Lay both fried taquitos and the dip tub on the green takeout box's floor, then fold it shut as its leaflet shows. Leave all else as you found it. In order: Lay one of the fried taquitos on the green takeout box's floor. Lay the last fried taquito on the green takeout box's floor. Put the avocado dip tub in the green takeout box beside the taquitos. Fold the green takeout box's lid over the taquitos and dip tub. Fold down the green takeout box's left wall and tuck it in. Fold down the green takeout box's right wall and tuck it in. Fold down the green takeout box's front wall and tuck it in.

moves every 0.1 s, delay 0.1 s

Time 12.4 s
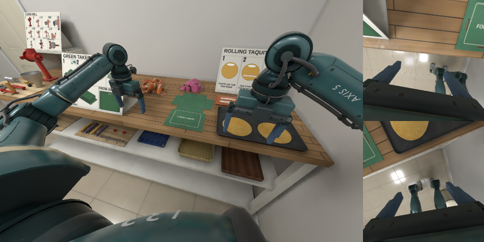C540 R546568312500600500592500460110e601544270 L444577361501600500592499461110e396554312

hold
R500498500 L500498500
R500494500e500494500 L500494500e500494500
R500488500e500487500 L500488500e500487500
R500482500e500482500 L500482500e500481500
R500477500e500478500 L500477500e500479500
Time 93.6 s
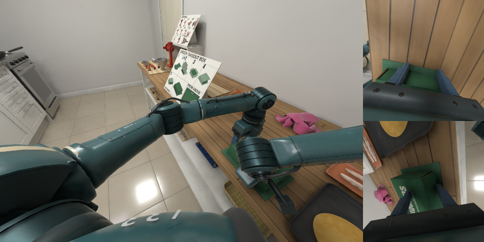C540 R563597297553581525426559467063e600520268 L561604335501600501590499544070e488557320

R503498502
hold
hold
hold
R503502502
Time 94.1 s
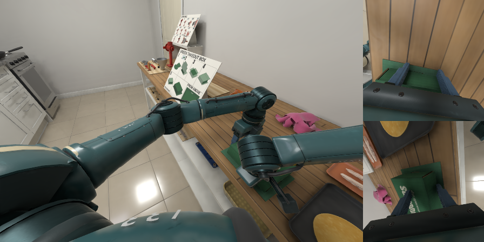C540 R563596297552582524425558466062e601520267 L561604335500600501590499544070e488557320

R503503503
R503505502
R504506502e499499500
R504507502
R504507502
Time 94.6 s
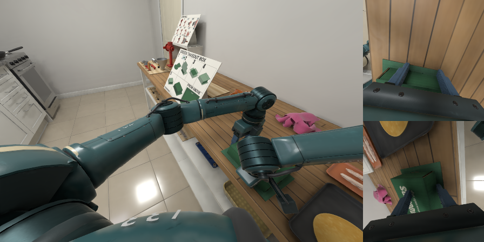C540 R564597297553581525426558467063e600519267 L561603335501600501590499544070e488557320

hold
R504506502
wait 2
R503506501 L499503500
R501504501 L498497503
R500501500 L495490510
R498496499 L492482517
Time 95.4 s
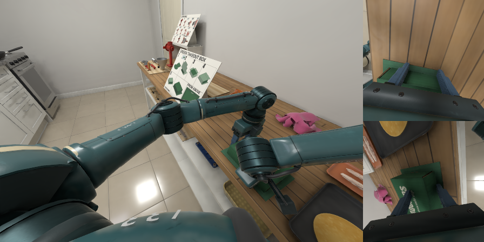C540 R563597297553581525426559467063e599519268 L560602335500600501590500544070e487556320

R497487497 L487472515
R496478494499500502500 L484463510e487480510
R497471491496500508500 L485460505
R499467488493500514500 L486464503
R502467487493500516500 L488470502e490482506
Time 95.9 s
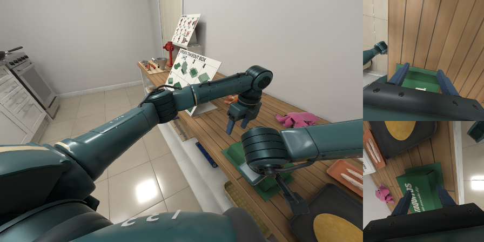C540 R562587294546586521422551465062e605514259 L554586341500600501590499543070e482547324

R502470488493500515500 L490475502e491480506
R501474489494500513500 L494485501
R500479490495500510500
R500488494497500506500
hold
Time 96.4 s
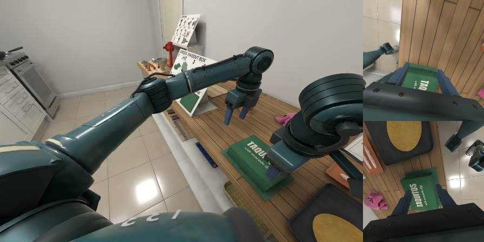C540 R562573288525596512412527460062e614513246 L550577341500600501590500543070e479542326

hold
hold
hold
hold
hold
